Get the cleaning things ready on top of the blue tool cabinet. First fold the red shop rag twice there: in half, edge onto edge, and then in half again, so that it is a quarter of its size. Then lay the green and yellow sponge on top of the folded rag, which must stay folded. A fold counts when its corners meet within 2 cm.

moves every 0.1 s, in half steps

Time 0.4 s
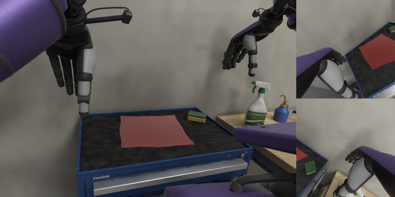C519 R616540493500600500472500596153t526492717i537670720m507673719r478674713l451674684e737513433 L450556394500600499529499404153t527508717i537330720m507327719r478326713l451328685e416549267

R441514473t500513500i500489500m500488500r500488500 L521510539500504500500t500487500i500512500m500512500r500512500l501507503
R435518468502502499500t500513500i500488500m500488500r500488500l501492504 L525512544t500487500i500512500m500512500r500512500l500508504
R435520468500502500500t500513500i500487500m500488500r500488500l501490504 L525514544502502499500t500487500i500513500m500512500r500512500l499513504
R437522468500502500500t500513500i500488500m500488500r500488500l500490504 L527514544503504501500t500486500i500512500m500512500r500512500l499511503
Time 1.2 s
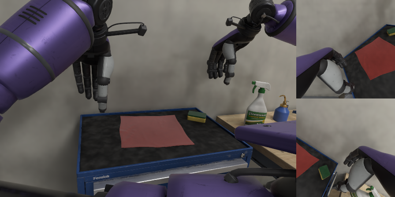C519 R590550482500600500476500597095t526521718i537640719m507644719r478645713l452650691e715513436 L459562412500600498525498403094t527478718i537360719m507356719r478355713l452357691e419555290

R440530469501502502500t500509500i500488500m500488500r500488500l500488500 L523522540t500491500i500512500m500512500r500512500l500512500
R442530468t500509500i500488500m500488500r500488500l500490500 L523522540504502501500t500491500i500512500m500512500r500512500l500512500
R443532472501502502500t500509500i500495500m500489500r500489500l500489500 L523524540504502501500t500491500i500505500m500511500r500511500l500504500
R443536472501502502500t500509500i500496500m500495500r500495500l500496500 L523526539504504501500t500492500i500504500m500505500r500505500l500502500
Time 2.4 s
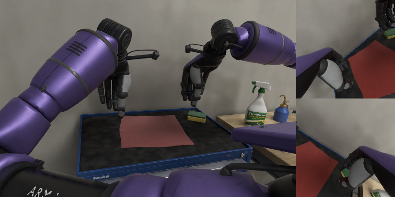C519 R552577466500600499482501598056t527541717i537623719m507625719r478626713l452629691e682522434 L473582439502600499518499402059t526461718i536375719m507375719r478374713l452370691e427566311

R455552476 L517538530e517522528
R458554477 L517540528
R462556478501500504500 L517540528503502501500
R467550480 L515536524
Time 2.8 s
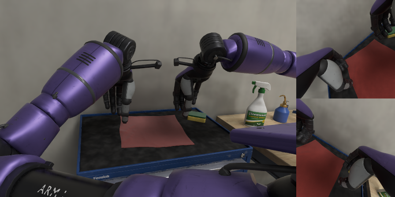C519 R543589461499600499483501599059t527539717i537624719m507625719r478626713l452629691e673527433 L477591446501600499517498401060t526461717i536375719m507375720r478374713l452370691e429569315

R473542484e468540495 L511530517
R481530488503502501500e475536494 L506522511504500499500
R486520490 L505514507
R493512492501500502500 L505508502
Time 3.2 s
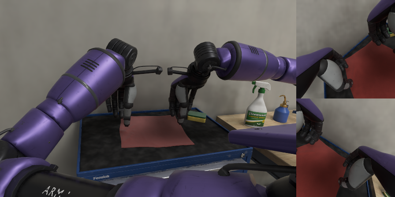C519 R539596459499600500484500599059t527539717i537624719m507625719r478626713l452629691e668532431 L478596449502600499517499401060t526461717i536375719m507375720r478374713l452370691e431572316

L503502501
hold
hold
hold
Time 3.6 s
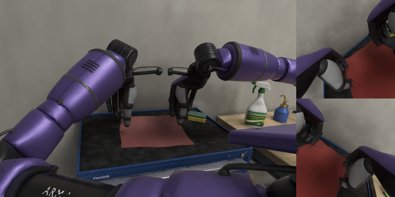C519 R539596459498600500484500599059t527539717i537624719m507625719r478626713l452629691e668532432 L478596449502600500517500401060t526461717i536375719m507375720r478374713l452370691e431572316

L501498497
hold
R502496495 L502496495
hold
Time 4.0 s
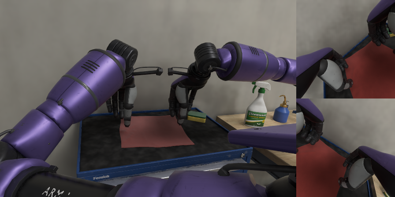C519 R539596459498600500484500599059t527539717i537624719m507625719r478626713l452629691e668533432 L479596449502600500517500401060t526461717i536375719m507375720r478374713l452370691e431572316

hold
hold
R501502497 L502500499
R502518499 L504518499
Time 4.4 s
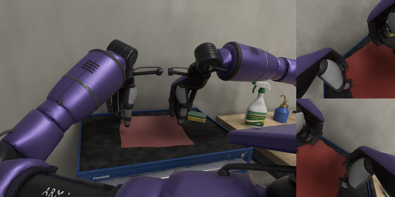C519 R539596459498600500484500599059t527539717i537624719m507625719r478626713l452629691e669533432 L479596449502600500517500401060t526461717i536375719m507375720r478374713l452370691e431572316

R504536501 L504534501
R504540501 L504540501
R502530499 L502530499
R501518497 L501518497
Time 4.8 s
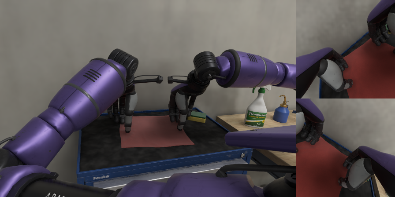C519 R539604460498600500483500599059t527539717i537624719m507625719r478626713l452629691e669536432 L479604450502600500517500401059t526461717i536375719m507376719r478374713l452370691e431576314

R501512496 L501512496m500499500
R501512496 L501514496
R501510497497500499500t500499501
hold
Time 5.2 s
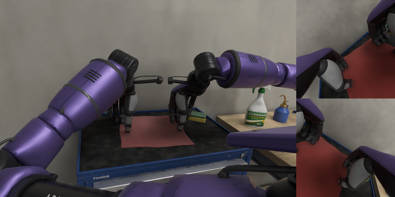C519 R540604460498600500483500599059t527539717i537624719m507624719r478626713l452629691e669537432 L479604450502600500517500401059t526460717i536375719m507375719r478374713l452370691e431576314

Rm500501501 Lt500502500
Rt499503501i500497501m500497501r500496500l500496500 Lt500498500i500503500m500503500r500504500l500504500
Rt500504500m500496500r500495500 L501510497t500497500i500504500m500504500r500505500
R501508496500500500500t500505500i500496500m500496500r500495500l500495500 Lr500505500l500505500
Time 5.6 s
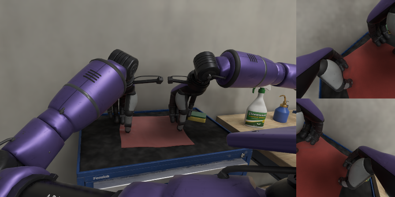C519 R539604460498600499483500599054t526541718i536622720m507621719r478622713l451626691e669536432 L479604450502600500517500401055t526459717i536378719m507378719r478378713l452374691e431576314

Rt500506499i500494499m500495500r500495500l500495500 L499508498t500497500i500504500m500504500r500505500l500505500
R501508497i500494500r500495500l500495500 Lt500497500i500504500r500505500l500505500
Rt500505500m500496500r500495500l500495500 Lt500497500i500504500m500504500r500505500l500505500
Rt500504500i500496500m500496500r500495500l500494500 Lt500496500i500504500m500504500r500505500l500505500
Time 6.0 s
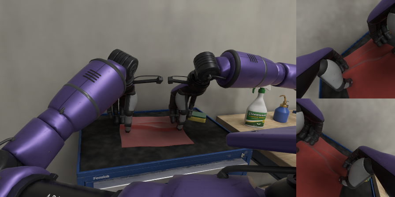C519 R539604460498600500483500599044t527546718i536616720m507616719r478616713l451620691e669537432 L479604450502600500517500401049t526457717i536382719m507382719r478384713l452380691e431576314

Rt500504500i500495500m500496500r500495500l501494500 Li500504500r500505500l500505500
Rt500505500i500494500m500496501r500495500l501494500 Lt500496500i500504500m500503500r500505500l500505500
Ri500495500m500496501r500495500l500494500 Lt500496500i500504500m500503500r500505500l500505500
Rt500505500i500495500m500496500r500495500l500494500 Lt500496500i500504500m500503500r500505500l500505500
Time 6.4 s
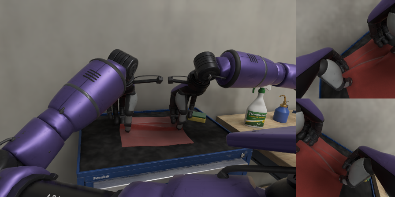C519 R539604460498600499483500599035t527550718i536610720m507611719r478611713l452613691e669537432 L479604450502600500517500401042t526454717i536386719m507386718r478390713l452385691e431576314

Rt499505500i500495500m500495500r500495500l500494500 Lt500496500i500504500m500503501r500505500l500505500
Rt499505500i500495500m500495500r500495500l500494500 Lt500495500i500504500m500503501r500505500l500505500
Rt500506500i500495500r500495500l500494500 Lt500495500i500504500m500504500r500505500l500505500
Rt500506500i500495500m500496500r500495500l500494500 Lt500495500i500504500m500504500r500505500l500506500
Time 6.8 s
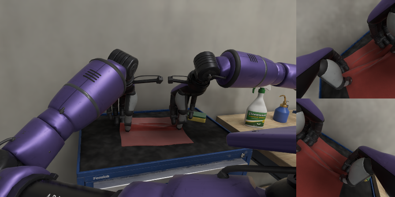C519 R539604459498600499483501599024t526554718i536604720m507605719r478603713l452604691e669537432 L479604450502600500517500401032t526449718i536392719m507391719r478397713l452393691e431576314

Rt500507499i500495500m500496500r500495500l500494500 Lt500495500i500504500m500504500r500505500l500505500
Rt500507499i500494500m500496500r500495500l500494500 Lt500495500i500504500m500504500r500505500l500506500
Rt500507500i500494500m499496501r500495500l500494500 Lt500495500i500504500m500504500r500505500l500506500
Ri500495500m499496500r500495500l500494500 Lt500495500i500504500m500504500r500505500l500506500
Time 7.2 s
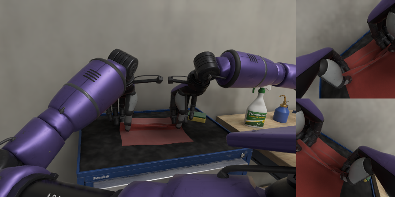C519 R539604460498600499483500599011t527561718i536597720m507600719r478598713l451597692e669537432 L479604450502600500517499401023t527445718i536396719m507396719r478403713l452399691e431576314

Rt500505500i500494500m500496500r500495500l500494500 Lt500494500i500504500m500504500r500505500l500506500
Rt499506500i500494500m500495500r500495500 Lt500494500i500504500m500504500r500505500l500506500
Rt500507499i500494499m500495500r500495500 Lt500494500i500504500m500504500r500505500l500505500
Rt500507499i500495499m500495500r500495500 Lt500494500i500504500m500504500r500505500
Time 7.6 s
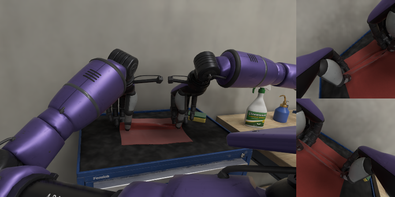C519 R539604459498600499483501599000t527566718i536590720m507593719r478591713l451591692e669537432 L479604449502600500517499401011t527439718i536402719m507401719r478410713l452407691e431576314

Rt500508499m500495500 Lt500494499i500504500m500504500
Ri500497500m500495500 Lt499494499i500504500m500504500
Rt500508498i500496499m500499500 Lt499494500i500504500m500504500
Rt501518494i499490496m500497498 Li500504500m500504500
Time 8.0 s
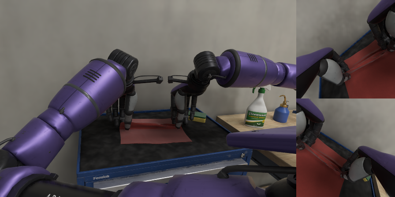C519 R539604459498600499483501599000t526567719i537590720m507589719r478588713l451591692e669537432 L479604450502600500517500401000t526432718i536407719m507406719r478412713l452408691e431576314

Rt502527490i499485494m501495497 Lt500496500i500504500m500504500
Rt502530490i498483494m501494497 Lt500494500i500505500m500504500
Lt500499500i500506500m500504501
Lt500493498i500505498m500501500
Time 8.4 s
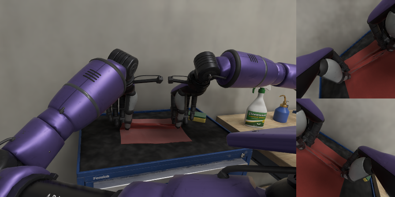C519 R539604459498600499483500599000t526570718i537591721m507588718r478588713l451591692e669537432 L479604450502600500517500401000t526432719i537408721m507411720r478412713l452408691e431576314

Lt501483494i499511496m500504498
R502506499 Lt502473491i499515494m500505497
R502496499 L501498497t503471490i498517494m500506497
R502482499 L501484497
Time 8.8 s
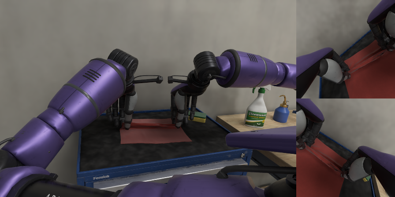C519 R539603460498600499483501599000t526570718i537591721m507588718r478588713l451591692e669536432 L479603450502600500517500401000t526430718i537407721m507412719r478412713l452408691e431576314

R502470499 L501472497
R501462497 L501462497
R501464496 L501462497
R501470497 L499468498
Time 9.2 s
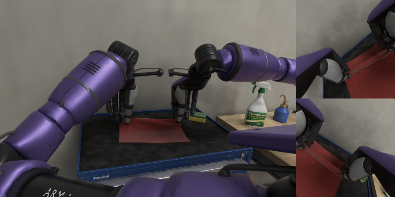C519 R540596460498600499483500599000t526570718i537591721m507588718r478588713l451591692e669532432 L479596450502600500517500401000t526430718i536407721m507412719r478412713l452408691e431574316

R501480497 L501482497
L501490497
hold
hold
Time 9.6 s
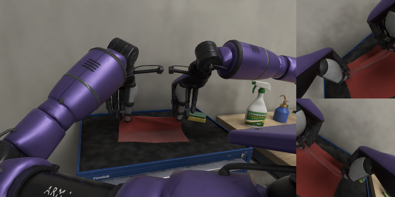C519 R540594460498600499483500599000t526570718i537591721m507588718r478588713l451591692e669531432 L479595450502600500517500401000t526430718i536407721m507412719r478412713l452408691e431572317

hold
hold
Rt503526490i499484494m500495498r500501500l500501500
Rt502512494i500496497m500505499r499510501l499510501
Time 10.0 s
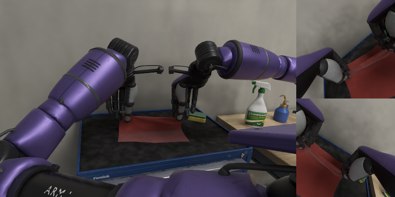C519 R540594460498600499483500599000t526570718i537591721m507588718r478589713l451592692e669531432 L479595450502600500517500401000t526430718i536407721m507412719r478412713l452408691e431573317

Rt501489499i500514501m500519501r499524501l498523501
Rt500475500i499528499m500525501r500530500l500531500
Rt500470501i499525500m500519500l501521499
Rt500481500m500516500r501512499l502511499
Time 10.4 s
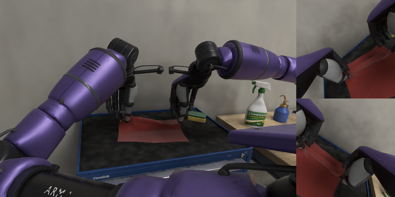C519 R540595460498600499483500599044t526545718i536617720m507613718r478619713l451622692e669531432 L479595450502600500517500401000t526430718i536407721m507412719r478412713l452408691e431573317

Rt500494500i500507500l501504499
Ri500503499
hold
hold
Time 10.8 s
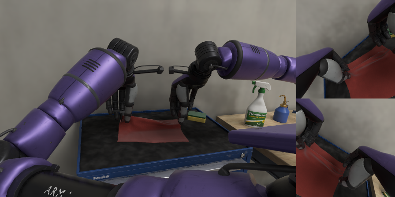C519 R540595460498600499483500599052t526543718i536621719m507621719r478622713l452625691e669531432 L479595450502600500517500401000t526430718i536407721m507412719r478412713l452408691e431573317

hold
hold
hold
hold
